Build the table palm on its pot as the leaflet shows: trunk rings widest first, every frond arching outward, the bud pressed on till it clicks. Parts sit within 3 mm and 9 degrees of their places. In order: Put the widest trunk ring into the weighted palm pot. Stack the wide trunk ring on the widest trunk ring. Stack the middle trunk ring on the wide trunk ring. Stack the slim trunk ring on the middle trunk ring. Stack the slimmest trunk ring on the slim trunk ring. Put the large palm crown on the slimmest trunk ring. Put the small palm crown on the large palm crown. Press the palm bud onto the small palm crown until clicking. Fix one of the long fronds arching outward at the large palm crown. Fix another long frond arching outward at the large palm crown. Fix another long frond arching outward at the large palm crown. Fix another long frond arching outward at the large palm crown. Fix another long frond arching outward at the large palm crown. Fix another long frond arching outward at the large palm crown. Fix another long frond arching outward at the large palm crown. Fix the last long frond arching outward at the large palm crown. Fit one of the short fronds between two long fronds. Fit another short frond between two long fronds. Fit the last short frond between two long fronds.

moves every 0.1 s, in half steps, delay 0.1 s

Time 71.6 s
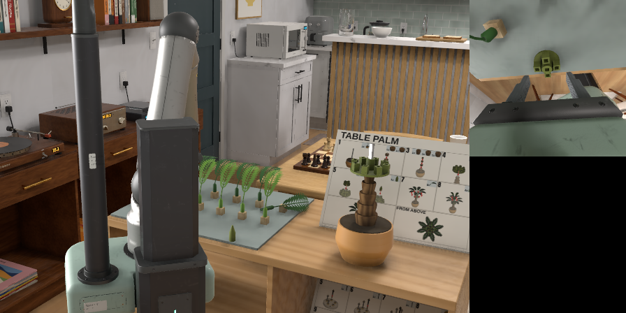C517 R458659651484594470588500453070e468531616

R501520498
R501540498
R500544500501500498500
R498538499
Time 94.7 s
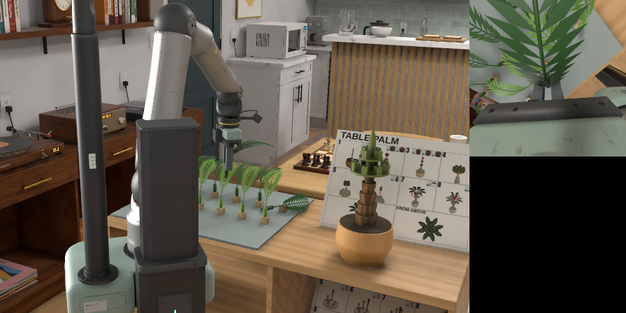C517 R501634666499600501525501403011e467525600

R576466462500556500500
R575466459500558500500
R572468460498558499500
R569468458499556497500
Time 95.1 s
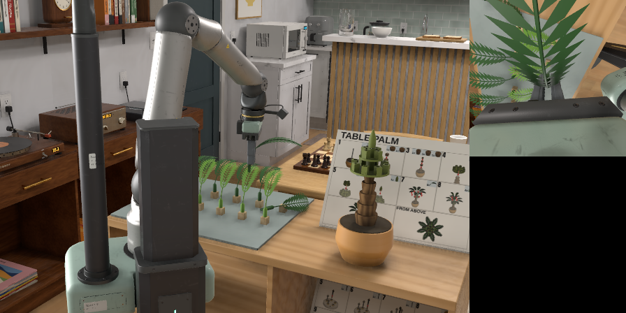C517 R518627657499600500480500402011e468524596

R568470455501556498500
R567468452500556500500
R565468451498556499500
R564470450498556499500
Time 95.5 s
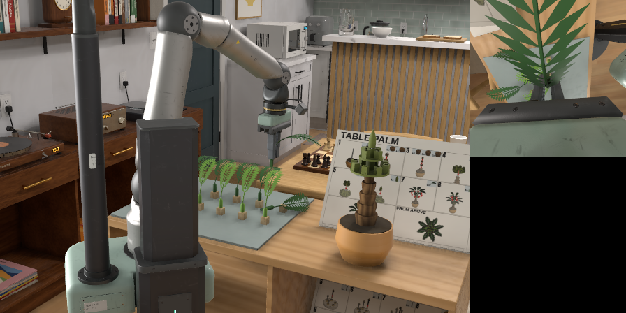C517 R533619647500600501441500420011e470524593

R564470446500556500500
R563468443500556500500
R562468441498556499500
R560468440498556499500
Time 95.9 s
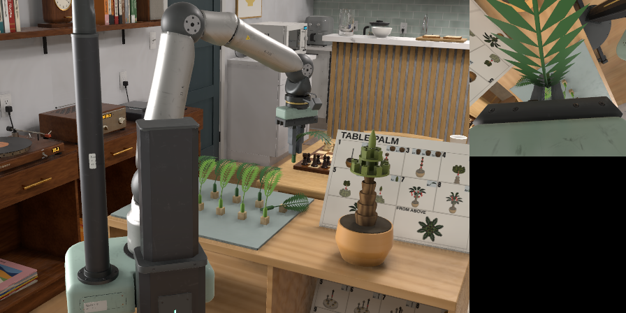C517 R547612635500600500412500452011e472524592

R561468435500556500500
R562468429500556500500e523504495
R564468425498556499500
R561468422498554499500
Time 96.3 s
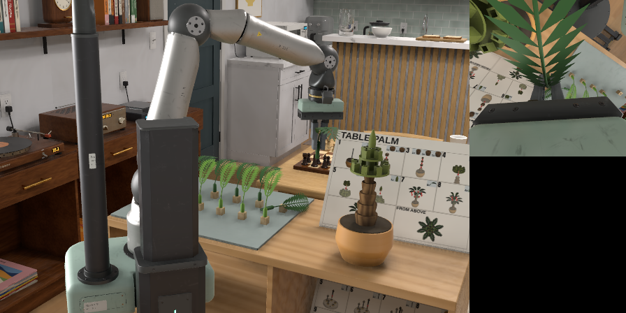C517 R561605620500600500400500494011e476525592

R558468420500550500500
R557470417500546500500
R554474418498542499500
R550480425498536499500
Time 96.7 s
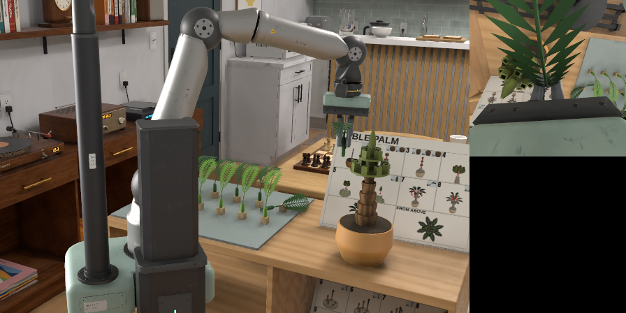C517 R573598602500600500405500532011e483527592

R543488439500526500500
R535498457500518500500
R522510480498510499500
R513518498498506499500
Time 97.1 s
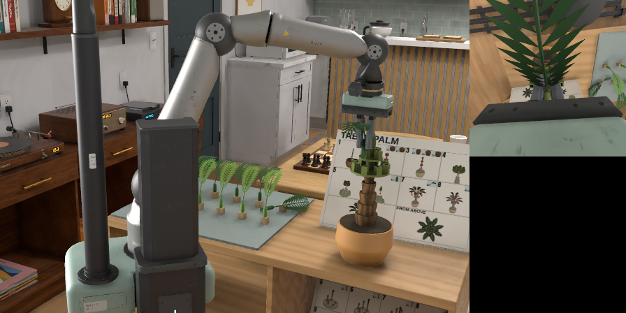C517 R582596590500600499413500549011e491530593

R505516503
hold
R500500500
hold
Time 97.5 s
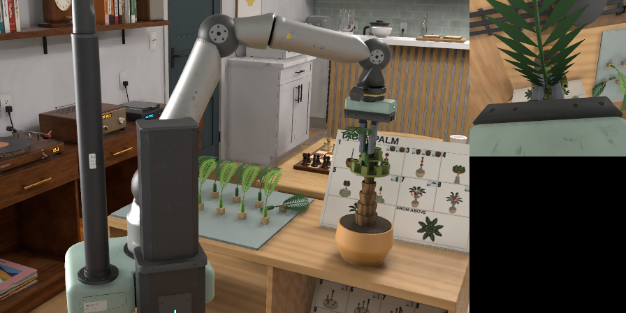C517 R583599590500600499414500551011e493531594

hold
R500504500503500499500
R498508499503498499500
R498510499
R499510502
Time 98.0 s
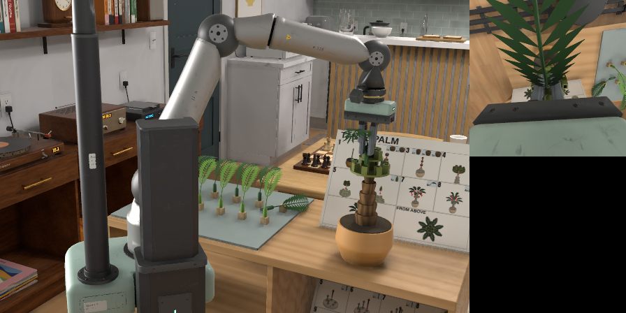C517 R583600590500600500413500550011e493531594

R499512502
R500510500
R500510500
R500510500
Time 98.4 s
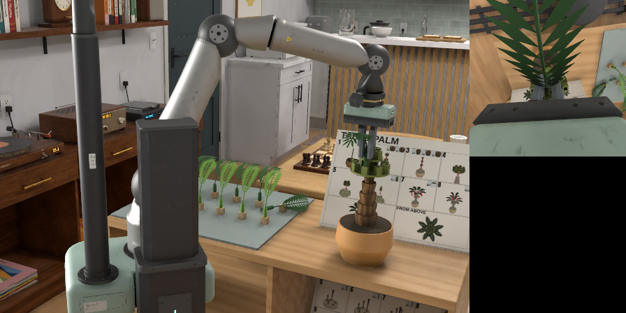C517 R583602590500600500413500550011e493531594

R500510500
R500510500
R500510500
R500510500
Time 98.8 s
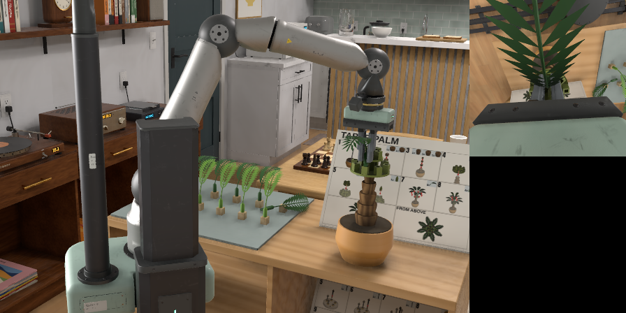C517 R583605590500600500413500550011e493531594

hold
R500502500
hold
hold
R500500500500500500514
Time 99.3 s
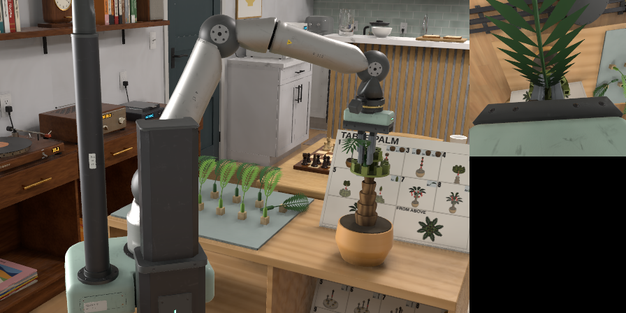C517 R583606590500600500413500550011e494531595

R500500500500500500506
hold
hold
R500492500
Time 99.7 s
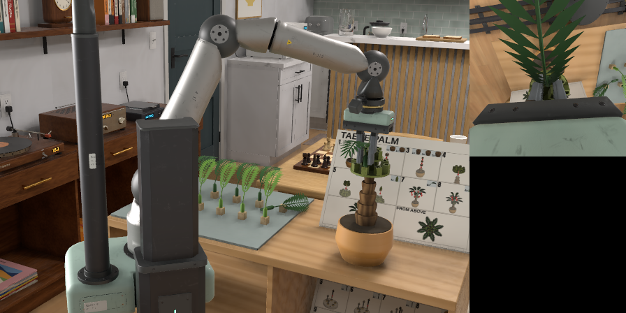C517 R583606590500600500413500550017e494531595

R500474500
R499456502500498500500
R498442504500494500500
R492436514500488500500
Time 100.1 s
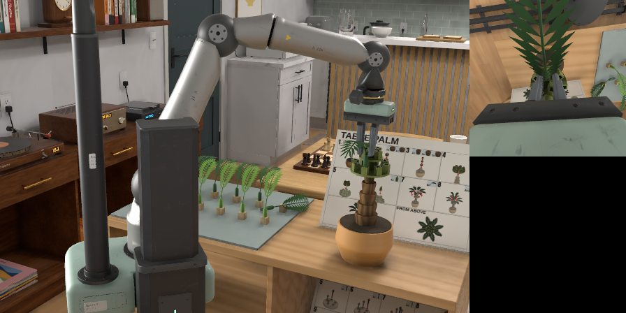C517 R583599590500600500413500549017e493531594

R484434534500480500500
R474442556500472500500
R464460578500466500500
R455480587499462502500
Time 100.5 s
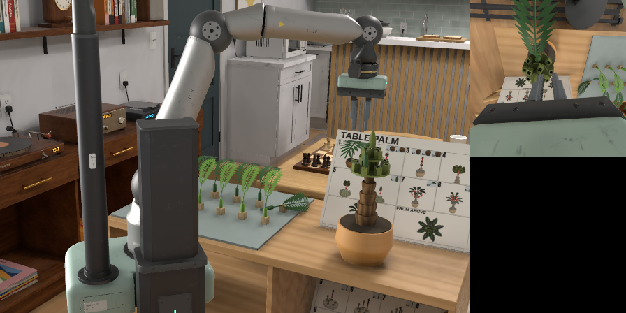C517 R578585600501600500405501533017e489529594

R450496591501460503500
R449506589502458501509
R448512588500454500500
R443518587500450500500
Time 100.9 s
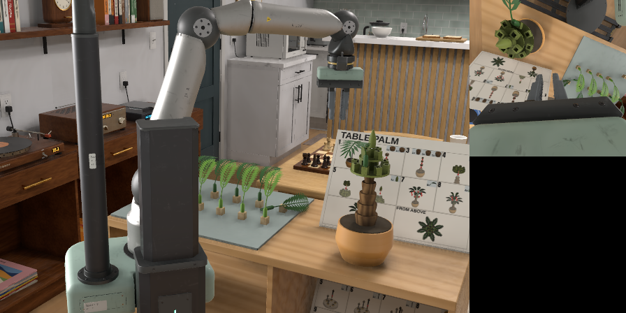C517 R567585620500600501400500501026e481527594

R442522585500450500500
R441524582502448501500
R440528581502446501500
R439530578500446500500
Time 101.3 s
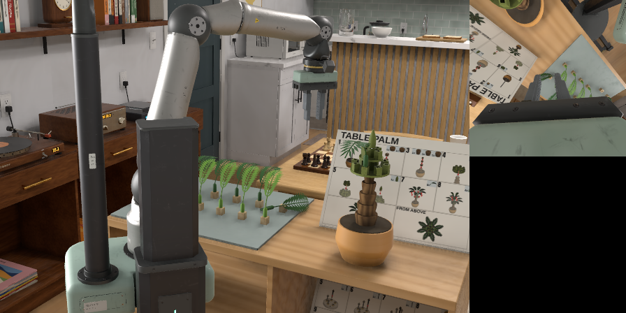C517 R555590639500600501408500462026e476525595

R438532576500444500500
R438532576502444501500
R437532573502444501500e498502508
R437534570500444500500
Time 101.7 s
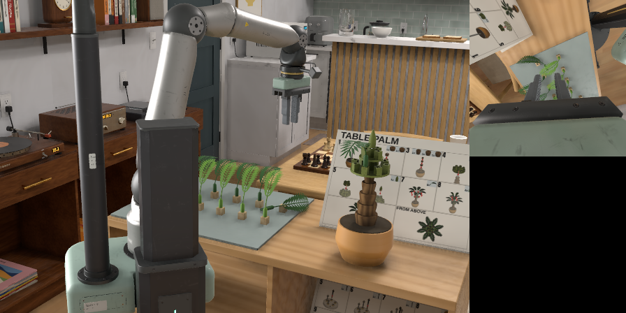C517 R541597655500600501432500427026e473525597

R438536567500444500500
R436538567501444503500
R434538566501444503500
R434538566500444500500
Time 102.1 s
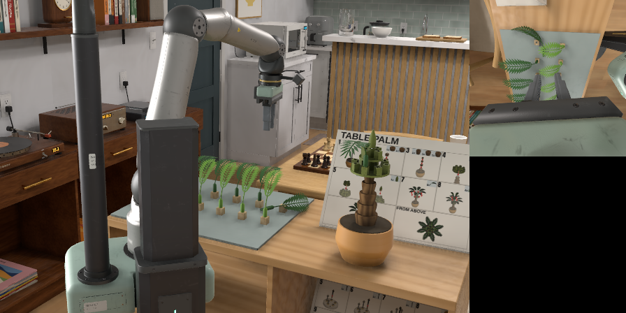C517 R527605671499600500470500405026e473526601

R430540565500444500500
R431542563502444501500
R430542562502446501500
R429544559500446500500
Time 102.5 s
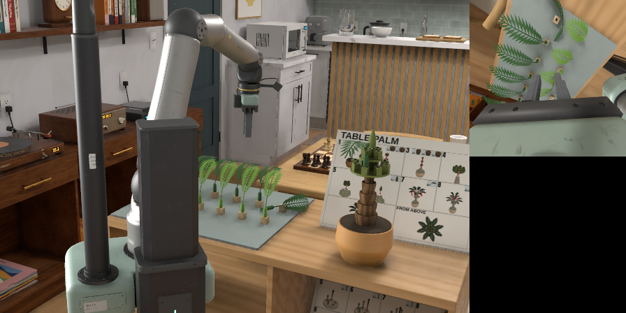C517 R511614685499600500513500401026e472528608

R429546559500448500500
R427548558500450500500
R428550556500452500500
R430554553502454501500
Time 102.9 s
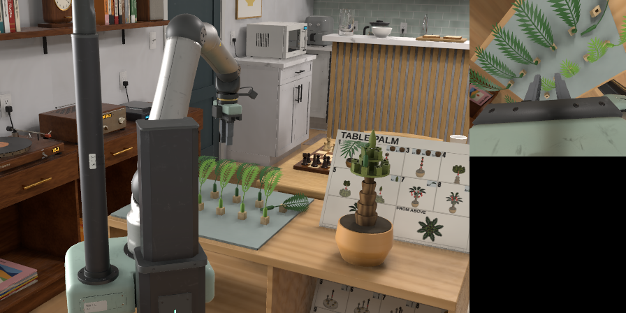C517 R495625698499600498551499414026e472532617

R429558550502456501500
R430560548500458500500
R432564545500462500500e502532551
R440570538502466501500
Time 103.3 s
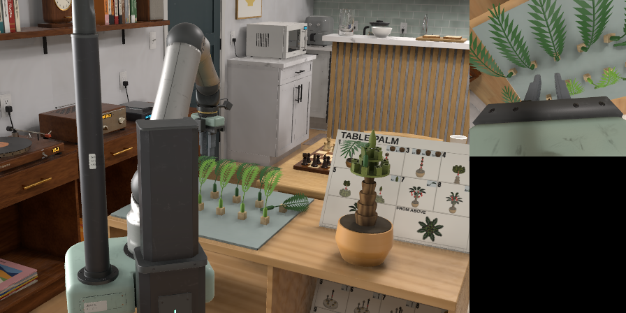C517 R480638709499600498576499435026e471538628

R456576526502472501500
R468574517500478500500
R485558507500486500500
R497536501
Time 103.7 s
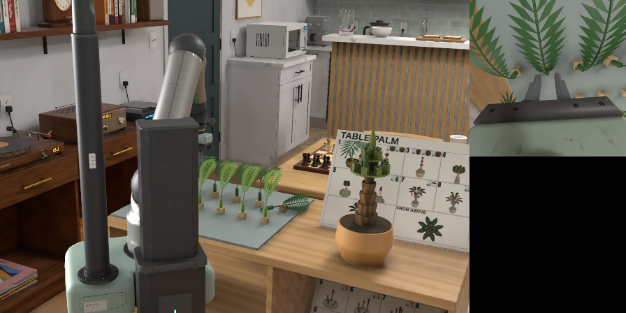C517 R471654715499600498588499452026e471546639

R501516498502498501500
hold
hold
R501516498
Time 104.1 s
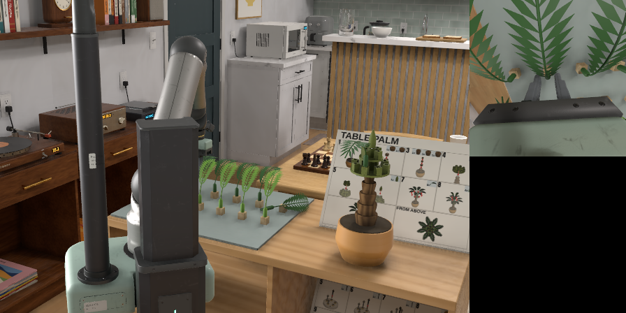C517 R471657714499600499588500453026e472547641

R501532498
R500536500
R499528502
R500516500
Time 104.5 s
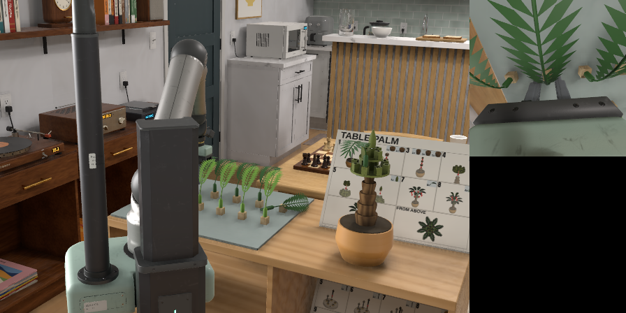C517 R471663714499600498588500453026e472550643

R500506500
hold
hold
R500500500498500499474
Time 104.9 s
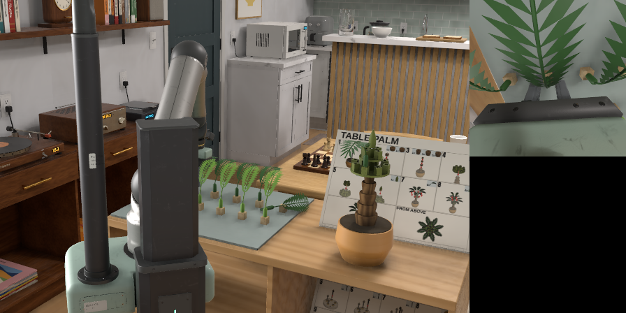C517 R471665714499600499588500453026e472550644

hold
hold
hold
R500496500
R500478500
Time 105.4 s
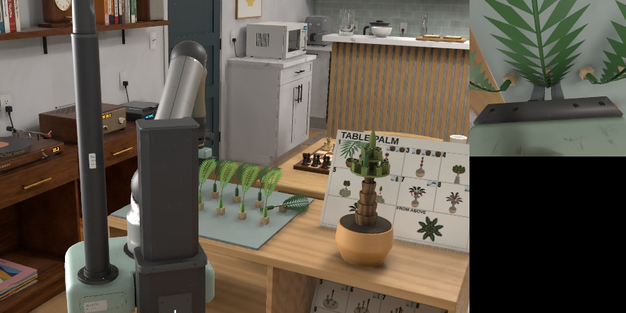C517 R471665714499600498588500453011e472551644

R502454501
R505430498
R512418495
R524410486
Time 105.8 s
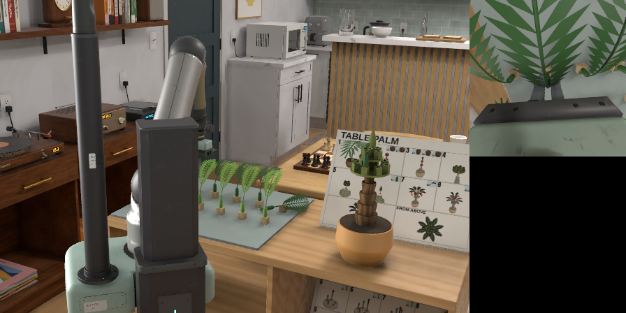C517 R471656714500600498588499453011e471547640

R538408475
R551412464
R559422455
R566432450500500500500
